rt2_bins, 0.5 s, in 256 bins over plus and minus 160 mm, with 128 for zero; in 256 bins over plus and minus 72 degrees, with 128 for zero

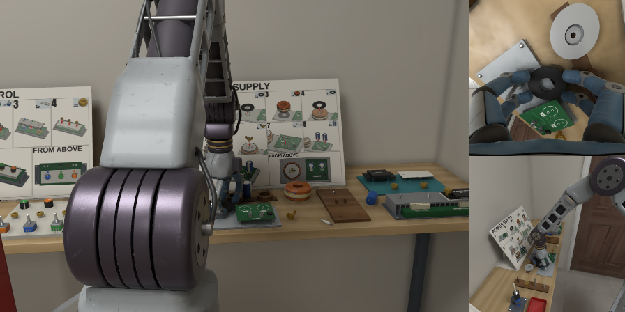R 812 240 11, 0 -1 -100, 100 8 0, 45, tips 19 -31 132, 18 30 131, -18 30 131, -18 -31 131. Base. Camera -15 -300 476, 81 49 -32, 51 -86 -2

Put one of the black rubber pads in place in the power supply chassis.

0 126 130 143 128 128 131 193 128 128 128 128 128 128 128 128 128 128 128 128 128 128 128
